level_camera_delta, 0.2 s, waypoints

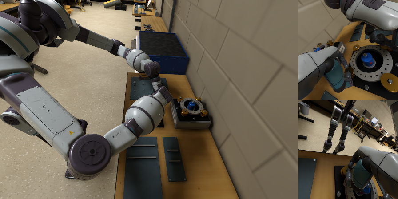R -2 706 615, 0 100 1, -88 -1 48, 6, tips 24 39 133, 26 77 135, 9 54 92. L 117 706 743, -2 100 0, -67 -1 75, 6, tips 25 -39 133, 27 -77 135, 9 -54 93. Base. Camera 1554, 6 66 75, 100 -8 0

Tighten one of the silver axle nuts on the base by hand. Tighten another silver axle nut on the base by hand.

R499499500498477501501t499500500i500499500m500500500 L501498501500478498501t500500500i499501499m500500500 B500500500
